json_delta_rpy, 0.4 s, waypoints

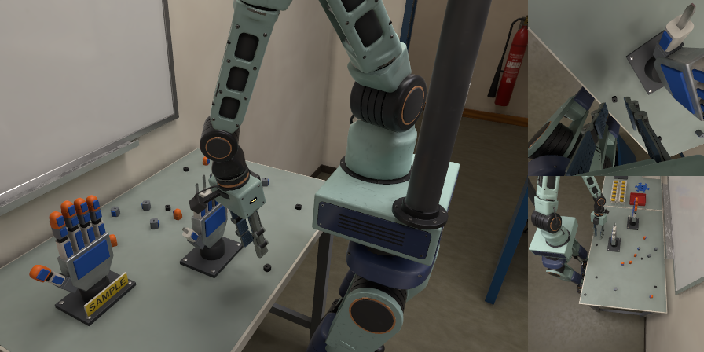R 233 160 95, -8 -25 -96, 95 -31 0, 38. Base. Camera -124 759 644, 42 -77 -48, -87 -49 1

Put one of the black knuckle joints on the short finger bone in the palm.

{"arm": {"position": {"x": -18.8, "y": -31.2, "z": -68.0}, "rotation": {"roll": 3.3, "pitch": -1.1, "yaw": -0.1}}, "base": {"forward": -0.1, "left": 0.1, "turn_left": 0.0}}
